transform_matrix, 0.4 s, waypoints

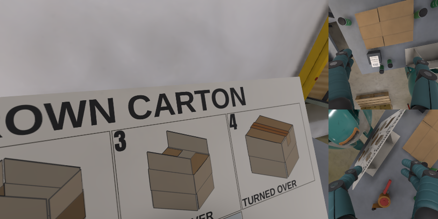R 342 29 1173, -27 18 -94, 61 79 -2, 85, tips 0 -55 146, 12 47 147, -12 47 147. L 384 473 1210, 1 0 -100, 0 -100 0, 126, tips 0 75 145, 12 -74 147, -12 -74 147. Base. Head 0 26. Camera 200 0 1069, 90 0 -44, 0 -100 0
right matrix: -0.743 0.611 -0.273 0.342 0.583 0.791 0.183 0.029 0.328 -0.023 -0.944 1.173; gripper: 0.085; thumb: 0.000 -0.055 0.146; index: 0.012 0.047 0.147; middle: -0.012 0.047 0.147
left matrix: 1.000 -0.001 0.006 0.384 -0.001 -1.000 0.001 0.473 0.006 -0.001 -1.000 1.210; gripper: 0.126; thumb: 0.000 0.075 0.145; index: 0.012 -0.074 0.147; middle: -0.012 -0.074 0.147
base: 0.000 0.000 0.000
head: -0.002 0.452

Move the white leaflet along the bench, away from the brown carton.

right matrix: -0.332 0.837 -0.435 0.317 0.806 0.491 0.330 0.041 0.490 -0.241 -0.838 1.137; gripper: 0.055; thumb: 0.000 -0.041 0.146; index: 0.012 0.029 0.147; middle: -0.012 0.029 0.147
left matrix: 1.000 -0.001 0.006 0.384 -0.001 -1.000 0.001 0.473 0.006 -0.001 -1.000 1.211
